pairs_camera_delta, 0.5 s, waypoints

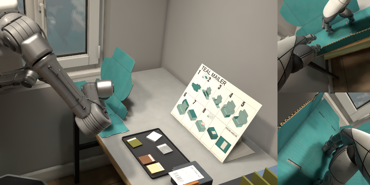R -185 91 1867, 14 78 61, -43 -51 74, 77, tips 11 4 133, 24 97 135, 6 97 135, -11 98 131. L -385 38 1775, -11 88 46, -68 27 -68, 40, tips 30 -104 102, 29 -155 105, 5 -165 110, -19 -156 105. Base. Camera 1775, 8 -87 -50

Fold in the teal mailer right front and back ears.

R: position x=-1 y=+10 z=+3 rotation rx=+0.6 ry=-0.6 rz=+0.8 grip=-2 thumb thumb_x=+0 thumb_y=+2 thumb_z=+0 index index_x=+1 index_y=-1 index_z=+0 middle middle_x=+0 middle_y=-1 middle_z=+0 ring ring_x=+0 ring_y=+0 ring_z=+0 | L: position x=+52 y=-69 z=+87 rotation rx=+0.3 ry=+15.4 rz=+6.9 grip=-1 thumb thumb_x=+0 thumb_y=+1 thumb_z=+1 middle middle_x=+0 middle_y=+0 middle_z=+0 ring ring_x=+0 ring_y=-1 ring_z=+0 | base forward=-1 left=+0 turn_left=+0.0
